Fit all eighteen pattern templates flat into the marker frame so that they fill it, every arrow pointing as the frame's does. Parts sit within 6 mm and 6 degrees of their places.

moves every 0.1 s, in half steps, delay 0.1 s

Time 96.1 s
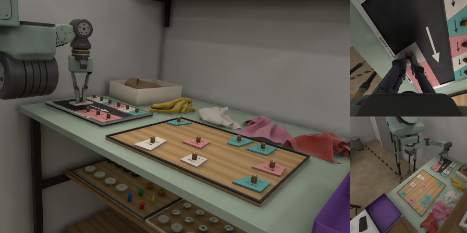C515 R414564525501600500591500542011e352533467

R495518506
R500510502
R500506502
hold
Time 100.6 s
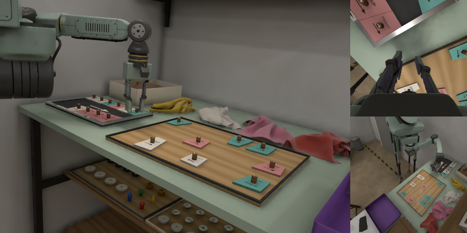C515 R477560488499600500591500542032e391503490

R621496432
R623498432
R621498434
R611506437
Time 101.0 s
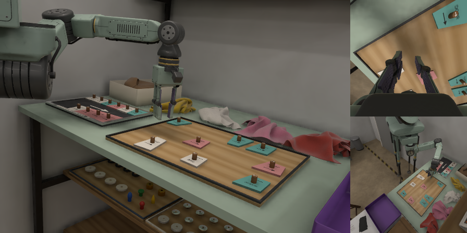C515 R503559474499600500591500542032e419500495

R594514443
R575520455
R555520469
R532516485
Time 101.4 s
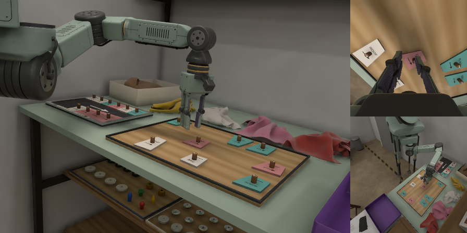C515 R521562463499600500591500542032e437500493

R517510492
hold
hold
hold
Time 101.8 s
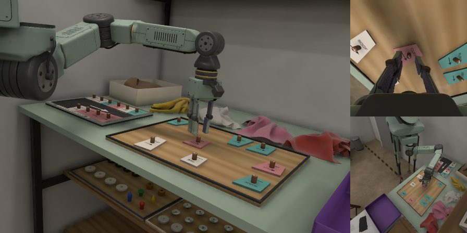C515 R524564461500600500591500542032e440501493

hold
R500512500
R502522500
R502528500
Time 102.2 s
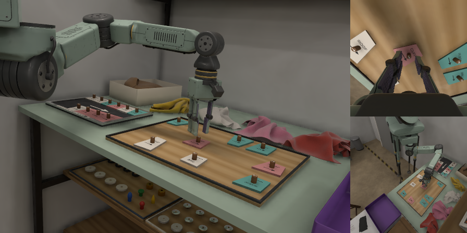C515 R524565461500600500591500542032e440502493

R502524500500500500476
R500516500
R500508500
R500504500
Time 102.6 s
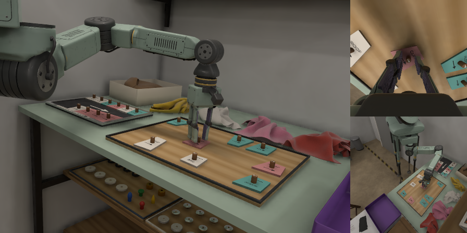C515 R525570461500600500591500542025e440504494

hold
hold
hold
hold
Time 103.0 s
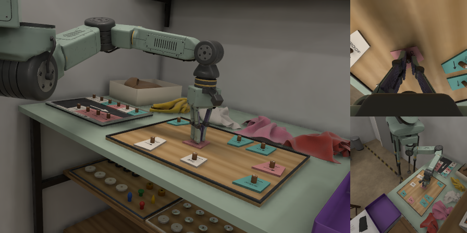C515 R525570461500600500591500542011e440504494

R500500500500500500497e500514504
R500500500500500500497e501542510
R500500500500500500497e505564513
Re507572511
